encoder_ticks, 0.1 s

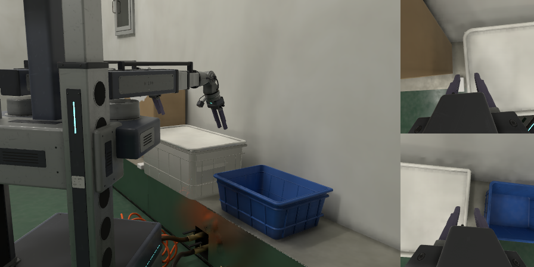R joints 23 60 60 -8 -70 22, 592 -436 339, 27 -26 -93, -69 -72 0, 34. L joints -10 208 231 13 -72 -36, 942 -29 339, 27 -26 -93, -69 -72 0, 34. Torso joints 349. Camera -1070 -667 641, 96 19 -20, 20 -98 1
2312,60,60,1958,1257,2297,34,1940,208,231,2191,1230,1636,34,349

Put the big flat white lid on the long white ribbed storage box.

2314,62,62,1962,1247,2294,34,1938,209,233,2184,1223,1640,34,370
